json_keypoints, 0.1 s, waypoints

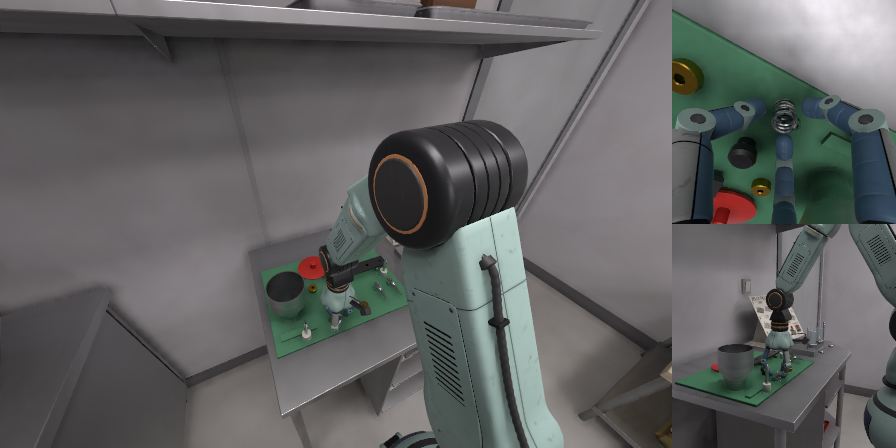R 371 -21 38, 0 0 -100, 14 99 0, 38, tips 0 -27 146, 23 14 146, -23 14 146. Base. Camera 48 167 665, 70 -39 -60, -49 -87 0
{"arm": {"points": [370.9, -20.6, 158.2, 366.8, -49.4, 38.3, 375.0, 7.9, 38.2], "thumb": [0.0, -26.9, 146.0], "index": [23.4, 13.5, 146.1], "middle": [-23.0, 13.8, 146.2]}, "base": [0.0, 0.0, 0.000]}

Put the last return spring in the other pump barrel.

{"arm": {"points": [370.3, -20.6, 157.2, 367.0, -46.7, 37.2, 374.4, 5.1, 37.2], "thumb": [0.0, -21.9, 146.0], "index": [19.4, 11.5, 146.1], "middle": [-19.0, 10.8, 146.2]}}
